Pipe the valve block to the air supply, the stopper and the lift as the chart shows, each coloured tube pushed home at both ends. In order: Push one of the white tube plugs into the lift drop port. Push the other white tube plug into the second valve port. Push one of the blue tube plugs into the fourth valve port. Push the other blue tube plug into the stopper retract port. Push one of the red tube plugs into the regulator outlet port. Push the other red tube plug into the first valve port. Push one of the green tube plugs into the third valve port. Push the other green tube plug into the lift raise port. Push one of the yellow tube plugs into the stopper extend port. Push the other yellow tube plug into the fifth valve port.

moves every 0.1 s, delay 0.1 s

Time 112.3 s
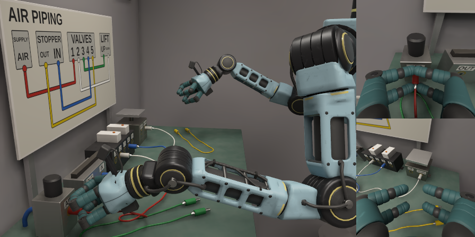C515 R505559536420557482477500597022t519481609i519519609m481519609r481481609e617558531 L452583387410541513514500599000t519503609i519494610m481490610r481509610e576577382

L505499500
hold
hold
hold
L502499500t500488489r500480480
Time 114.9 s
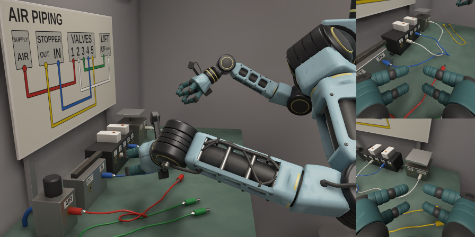C515 R504559536420557482477500597022t519481609i519519609m481519609r481481609e617558531 L489575425480548585597500523022t519519609i519481609m481481609r481519609e572560354

L533511540506538500500
L531513538506536500500
L527517533505532499500
L523520528504528499500
L517522521502522499500
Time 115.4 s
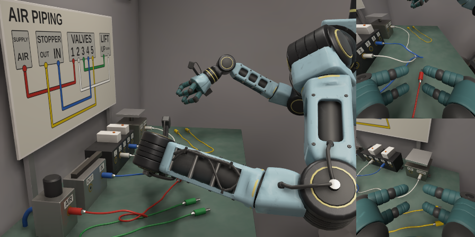C515 R504559536420557482477500597022t519481609i519519609m481519609r481481609e617558531 L501580440520541589598500478022t519519609i519481609m481481609r481519609e559561358

L512521515501516500500
L507515509
L504509504500505501500
L503504502
hold
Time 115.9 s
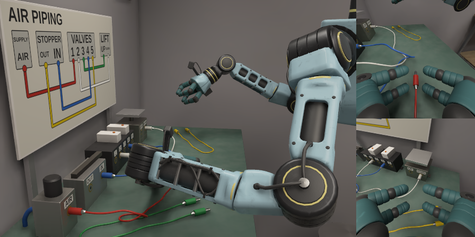C515 R504559536420557482477500597022t519481609i519519609m481519609r481481609e617558531 L504586443533540585593500464022t519519609i519481609m481481609r481519609e554562361

hold
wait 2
L503504503499499500500t500498499i500503499m500502499r500498499
L504510506499498500500t500494496i500509494m500509495r500491495
L505515507t500498498i500504498m500503498r500496498
L504516507500498500500t500494496i500510494m500510494r500490494
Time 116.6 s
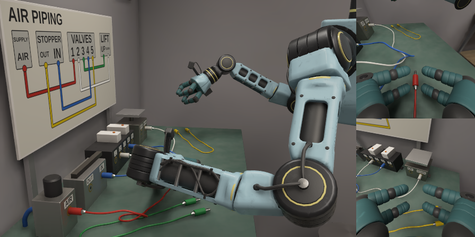C515 R504559536420557482477500597022t519481609i519519609m481519609r481481609e617558531 L505589445532541585594500465012t519515607i519487606m481486606r481514606e555563361

L503514504t500500501i500501501m500501501r500499501
L502511502t500496499i500506498m500506498r500494498
Lt500501503i500495504m500496504r500504504
L501503500
Lm500495504
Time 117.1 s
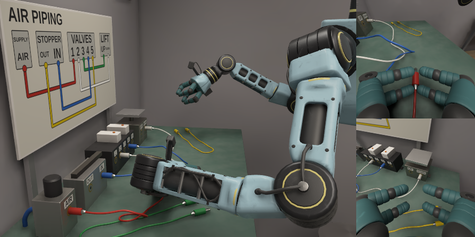C515 R504559536420557482477500597022t519481609i519519609m481519609r481481609e617558531 L505593446531541586594500466010t519514608i519488607m481488607r481512607e556564363

Lt500501501i500497502m500496503r500504503
Lm500495503r500504503
Lm500495503r500505503
Lt500495500i500505500m500502503r500498503
L501500501m500503502r500497502
L501499501t500495500i500505500m500504501r500496501
Lt500495500i500505500m500505500r500495500
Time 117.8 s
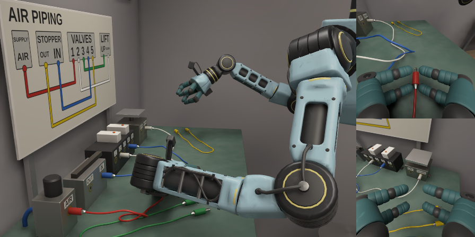C515 R504559536420557482477500597022t519481609i519519609m481519609r481481609e617558531 L505593446531541586594500466006t519511609i519489609m481488609r481512609e555564362

Lt500495500i500505500m500505500r500495500
Lt500495500i500505500m500505500r500495500
Lt500495500i500505500m500500499r500500499
Lt500494500i500505500m500500499r500500499
L502500501i500506499
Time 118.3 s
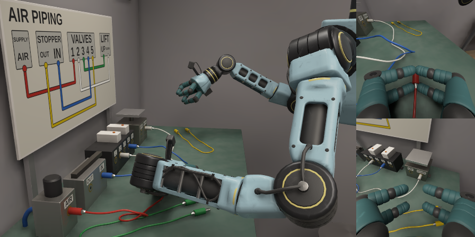C515 R504559536420557482477500597022t519481609i519519609m481519609r481481609e617558531 L505592446531541586594500466000t519505611i519493611m481490610r481510610e555564362

Lt500498498i500503498m500502499r500498499
Lt500496495i500507494m500506497r500494497
Lt500493493i500511490m500510494r500490494
Lt500490491i500515487m500514490r500486490
Le498498498
Lm500514489r500486489e492488489
Le484477481
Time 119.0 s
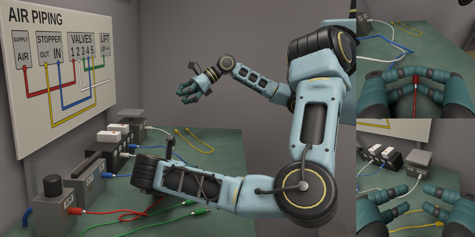C515 R504559536420557482477500597022t519481609i519519609m481519609r481481609e617558531 L505592446531541586594500466000t519504610i519494610m481490610r481510610e555563362

Le478468475
Le474462475
L501496499500499500500e477464478
L501489499500498500500e486471483
L500478500500495500500e497479485
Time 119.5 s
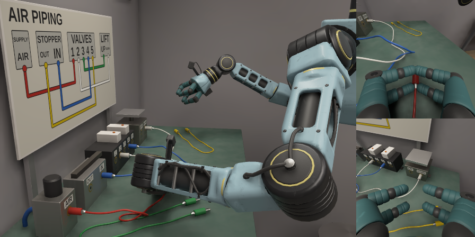C515 R504559536420557482477500597022t519481609i519519609m481519609r481481609e617558531 L505592446531541586594500466000t519504610i519494610m481490610r481510610e547551353

L499466501501491500500e506484485
L497459503501485500500e515487485
L492458504502478500500e523491485
L487461506503471500500e527493486
L483469507504467500500
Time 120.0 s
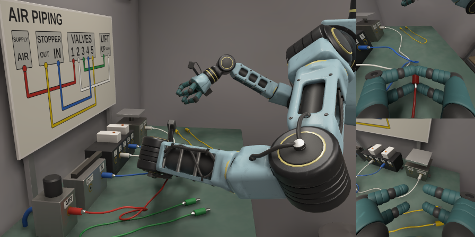C515 R504559536420557482477500597022t519481609i519519609m481519609r481481609e617558531 L503580447516541590598500483000t519504610i519494610m481490610r481510610e553546347

L481477507504465500500
L480484506504464501500e520494492
L479489506504463501500e515497495
L480491506504464502500e519512504
L481492507503465502500
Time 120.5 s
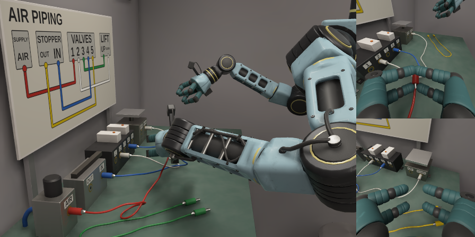C515 R504559536420557482477500597022t519481609i519519609m481519609r481481609e617558531 L494573449474538589596500528000t519504610i519494610m481490610r481510610e560544344

L481493507502465502500
L480495507501463501500
L478498506500461500500
L478500506499461499500
L478503506498461498500
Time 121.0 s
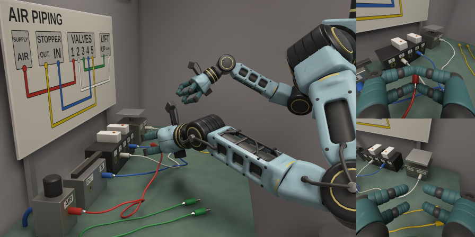C515 R504559536420557482477500597022t519481609i519519609m481519609r481481609e617558531 L485572451437536568573501568000t519504610i519494610m481490610r481509610e577569366

L480506506498463497500e532536605
L481510506498465496500e523522595
L482514506499468497500e515512582
L483519505499471497500e507505564
L485522505499476498500e500502545
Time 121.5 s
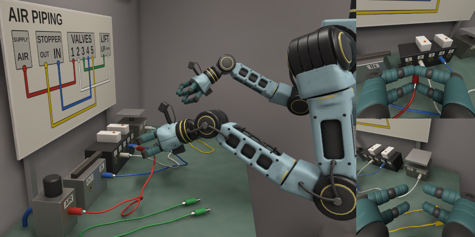C515 R504559536420557482477500597022t519481609i519519609m481519609r481481609e617558531 L476575452414540533536500593000t519504610i519494610m481490610r481509610e586578399

L488522504499483499500e494501525
L491519503499489500500e492501511
L495513502500493500500e493501505
L497508501
L499503500500498500500
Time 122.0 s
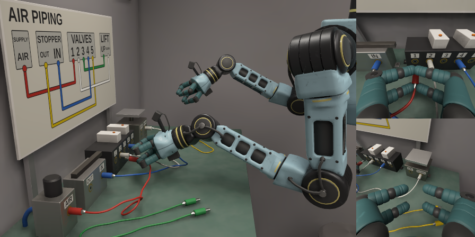C515 R504559536420557482477500597022t519481609i519519609m481519609r481481609e617558531 L472583452410541515517500599000t519504610i519494610m481490610r481509610e585579405

hold
hold
hold
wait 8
L497500500500497500500t500489491i500516486m500517486r500485487
L493500500500495500500t500487488i500520481m500520481r500481482
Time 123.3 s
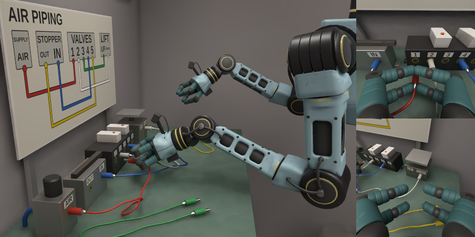C515 R504559536420557482477500597022t519481609i519519609m481519609r481481609e617558531 L471583452410541514515500599000t519504610i519494610m481490610r481509610e584579405

L491500501500493500500t500486487i500520480m500521480r500480481e492501515
L491499501500494500500e489501511
L492499501500495500500e487502504
L492499501m500521479e486502499
L493499500
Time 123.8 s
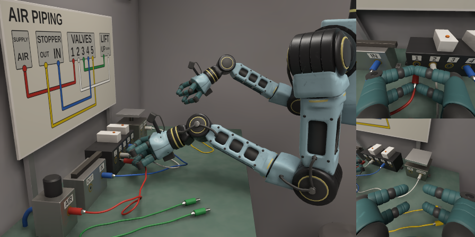C515 R504559536420557482477500597022t519481609i519519609m481519609r481481609e617558531 L468583453409541507508500600000t519503609i519494610m481490611r481509610e581579409

L493499500
L494499500
L494499501
L495499501
L494499501
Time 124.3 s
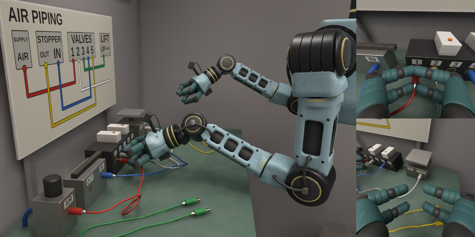C515 R504559536420557482477500597022t519481609i519519609m481519609r481481609e617558531 L465583453409541507508500600000t519503609i519494610m481490611r481509609e578579409

L493499501
L492499501
L491499501
L490500501
L489500501
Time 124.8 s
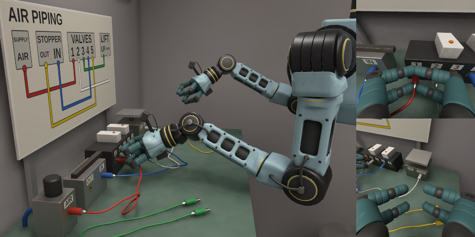C515 R505559536420557482477500597022t519481609i519519609m481519609r481481609e617558531 L463583453409541507508500600000t519503609i519494610m481490610r481509609e575580410

L488501501
L488502501
L491502500
L496501499
L500500499
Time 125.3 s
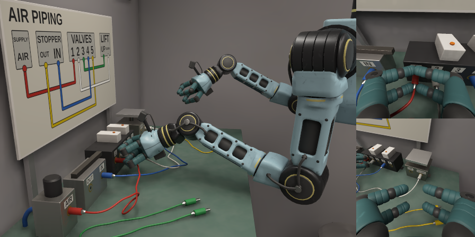C515 R505559536420557482477500597022t519481609i519519609m481519609r481481609e617558531 L462583454409542507508500600000t519503609i519494610m481489610r481509609e574579410

L502499499
L503499499
L504499499
hold
L503499499
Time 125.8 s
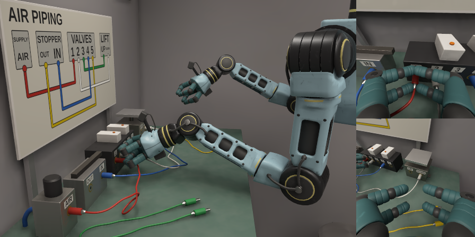C515 R504559536420557482477500597022t519481609i519519609m481519609r481481609e617558531 L462583454409541507508500600000t519503609i519494610m481490611r481509609e575579410

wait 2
L501499499t500489489i500518482m500519481r500482483
L499499500t500499495i500507491m500509490r500492492
Lt500511499i500492498m500496497r500505498
Lt500512500i500487499m500491498r500510499
Lt500512501i500487501m500490499r500512500
L502498500500501500500r500511501
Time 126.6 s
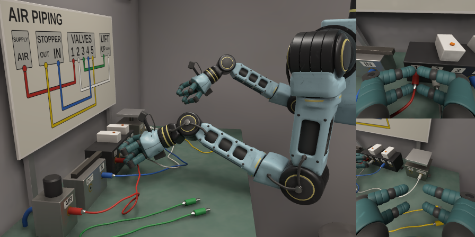C515 R504559536420557482477500597022t519481609i519519609m481519609r481481609e617558531 L462583454409541507508500600010t519514608i519487608m481485608r481514608e575579410

L510491499500504500500t500504501m500497501r500508502
L520483498500508500500r500506501e507501480
L527476494500515500500r500504501e506501462
L530474490500523499500r500499500e501498442
L529478486499531497500r500496500e492493424
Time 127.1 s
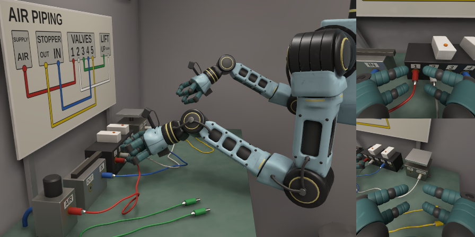C515 R504559536420557482477500597022t519481609i519519609m481519609r481481609e617558531 L467578453410541515517500599022t519519609i519481609m481480609r481524609e577580401

L526483484499536497500e484483411
L523489483498538496500e477471404
L521493482498539496500e472458402
L520495481498540496500e469444405
L519496480497540496500
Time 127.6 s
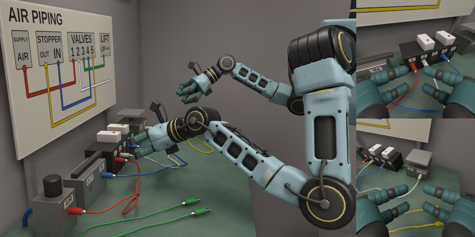C515 R504559536420557482477500597022t519481609i519519609m481519609r481481609e617558531 L476574447427546551558501581022t519519609i519481609m481480609r481519609e570569367

L519495480497540496500
L518496480497539497500
L518496480498539498500e477447464
L517496479499539499500
L518496478501539499500
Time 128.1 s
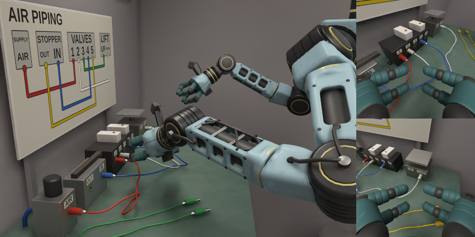C515 R504559536420557482477500597022t519481609i519519609m481519609r481481609e617558531 L483574441460551576589501547022t519519609i519481609m481480609r481519609e561549346

L518497477502540500500
L519499477503540500500
L519500476503540500500
L520501475504540499500
L520502474504540499500
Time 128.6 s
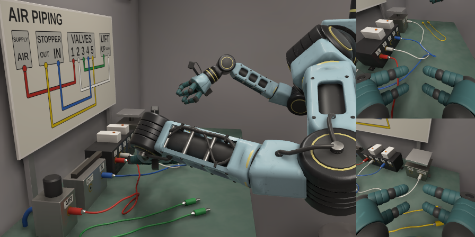C515 R504559536420557482477500597022t519481609i519519609m481519609r481481609e617558531 L492574431507551586600500492022t519519609i519481609m481480609r481519609e554546347

L519503473505540499500
L519504472505539498500e461484508
L518505472504539498500
L518506472504539497500
L518507474503538497500
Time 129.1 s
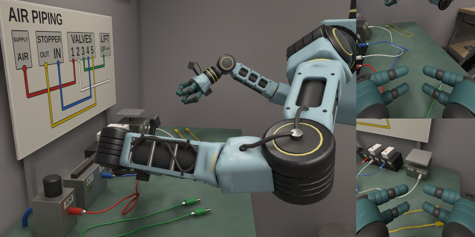C515 R504559536420557482477500597022t519481609i519519609m481519609r481481609e617558531 L500576421549545574583500445022t519519609i519481609m481480609r481519609e541541350

L517510476502536497500e464482516
L517514480502532498500e467483516
L516517484501528498500e472489517
L514519490500521499500e480495515
L512519496500515500500e487502513
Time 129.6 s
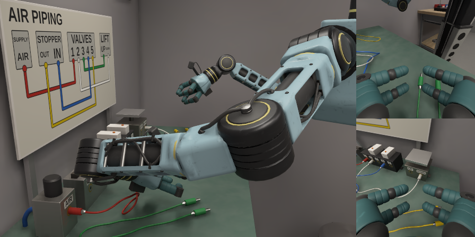C515 R504559536420557482478500597022t519481609i519519609m481519609r481481609e617558531 L507581413578541547552500414022t519519609i519481609m481480609r481519609e529536356

L509515499499509500500e492503509
L506509500e495502506
Le497500503
L502501500500501501500
hold
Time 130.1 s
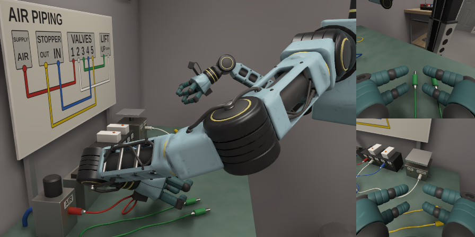C515 R504559536420557482477500597022t519481609i519519609m481519609r481481609e617558531 L509586412583540539542499409022t519519609i519481609m481480609r481519609e527537358

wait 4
L502499500
hold
hold
L506504502500499500500t500496500i500504500m500504500r500496500
L509509504t500496498i500505497m500506497r500495497
L510514504500498500500t500497500i500503500m500504500r500497500
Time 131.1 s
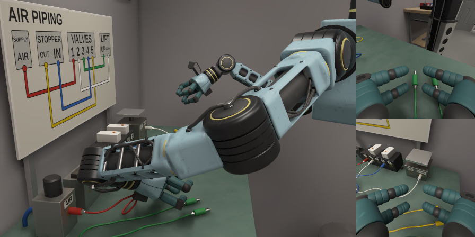C515 R504559536420557482477500597022t519481609i519519609m481519609r481481609e617558531 L509587412583541538542500409021t519518609i519481609m481481609r481519609e527537358

L508516504t500496498i500506497m500506497r500494497
L505514502t500500501i500499501m500500501r500501501
L503511501i500499501r500500501
L502507501i500498502r500502502
hold
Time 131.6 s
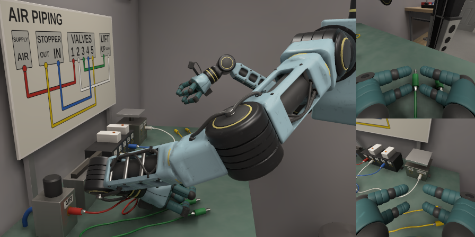C515 R504559536420557482477500597022t519481609i519519609m481519609r481481609e617558531 L511592414582540540544500410014t519515609i519485608m481486609r481515608e528540358

hold
L502501500
hold
Lm500499501
hold
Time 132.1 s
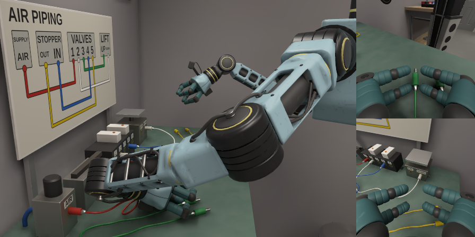C515 R504559536420557482477500597022t519481609i519519609m481519609r481481609e617558531 L512593414582541540544500410015t519515609i519484609m481485609r481515609e528540358

Lt500495500i500505500m500504501r500496501
L502500500
L502499500t500495500i500505500m500505500r500495500
L502499500t500495500i500505500m500505500r500495500
Lt500495500i500505500m500505500r500494500
Lt500495500i500505500m500505500r500495500
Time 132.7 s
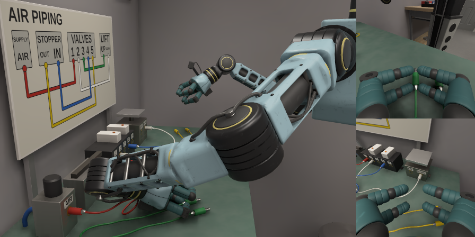C515 R504559536420557482477500597022t519481609i519519609m481519609r481481609e617558531 L511593414582541540544500410002t519509609i519491609m481489609r481511609e528540358

Lt500495500i500505500
Lt500495500i500505500m500501499r500499499
Lt500494499i500506499
Li500507498
Lt500497497i500504497m500504498r500496498
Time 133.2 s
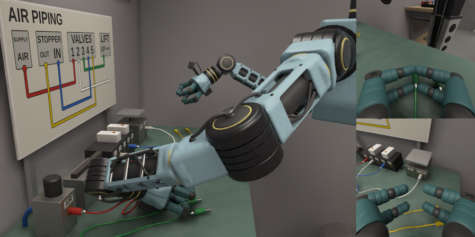C515 R504559536420557482477500597022t519481609i519519609m481519609r481481609e617558531 L511592414582541540544500410000t519504612i519493612m481490610r481510610e529540358

Lt500494495i500509493m500508495r500492495
Lt500492491i500513488m500513491r500487491
Lt500490490i500515486m500515488r500485488
Lt500490491
Lt500491492i500514488
L502498500t500496495i500509492m500510492r500490492
L502497500t500505498i500499496m500502496r500498496
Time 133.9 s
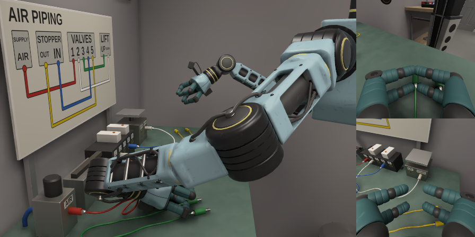C515 R504559536420557482477500597022t519481609i519519609m481519609r481481609e617558531 L511592414582541540544500410000t519504610i519494610m481490610r481510610e529540358

Lt500511500i500492499m500495499r500505499
Li500491500m500494499r500506499
Lt500507501m500494500r500506500
Lm500497500r500503500
hold
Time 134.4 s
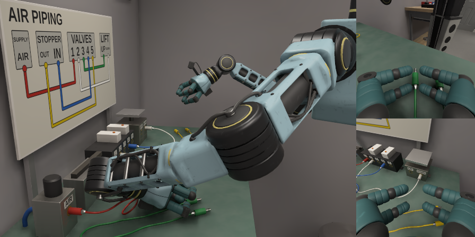C515 R504559536420557482477500597022t519481609i519519609m481519609r481481609e617558531 L512592414582541540544500410013t519515609i519486609m481485609r481515609e529539358

hold
Lt500495500i500505500m500505500r500495500
hold
Lt500495500i500505500m500505500r500495500
Lt500495500i500505500m500505500r500495500
Lt500495500i500505500m500505500r500495500
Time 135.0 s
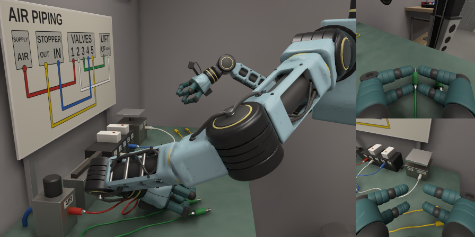C515 R504559536420557482477500597022t519481609i519519609m481519609r481481609e617558531 L512592414582541540544500410003t519509609i519490609m481490609r481510609e529539358

Lt500495500i500505500m500505500r500495500
Lt500500499i500501498m500502498r500498498
Lt500498497i500504496m500506495r500494495
Lt500501498i500501498m500502497r500497497
hold
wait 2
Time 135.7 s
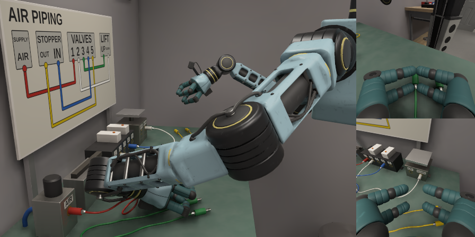C515 R504559536420557482477500597022t519481609i519519609m481519609r481481609e617558531 L512592414582541540544500410000t519508608i519494608m481490609r481510610e529539358

L501491501500497500500t500497498i500504497m500507495r500493495
L501481502500494500500t500494496i500508493m500511491r500489491
L502470508500487500500t500493495i500510492m500513490r500487490
L504464518500481499500t500493496m500510493e510468477
L507463532501474499500r500492494e524486475
